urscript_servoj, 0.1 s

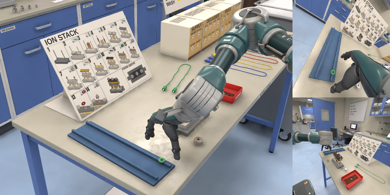R joints 95 49 -108 135 -132 93 -64, 441 -135 74, 0 1 -100, 89 -45 0, 96, tips 15 -10 123, 24 104 125, 6 105 125, -10 40 66, -22 39 59. Torso joints 676. Base. Camera 167 528 636, 38 -78 -50, -90 -44 0
servoj([1.6619, 0.8536, -1.8900, 2.3531, -2.3015, 1.6236, -1.1187])
rq_move(0)
set_thumb([0.015, -0.010, 0.123])
set_index([0.024, 0.104, 0.125])
set_middle([0.006, 0.105, 0.125])
set_ring([-0.010, 0.040, 0.066])
set_little([-0.022, 0.039, 0.059])
set_torso([0.676])
set_base([0.000, 0.000, 0.0000])

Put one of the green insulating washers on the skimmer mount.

servoj([1.6558, 0.7968, -1.8858, 2.3261, -2.2561, 1.7083, -0.9844])
rq_move(62)
set_thumb([0.015, 0.007, 0.124])
set_index([0.024, 0.090, 0.126])
set_middle([0.006, 0.092, 0.125])
set_little([-0.021, 0.039, 0.059])
set_base([0.000, 0.000, 0.0004])
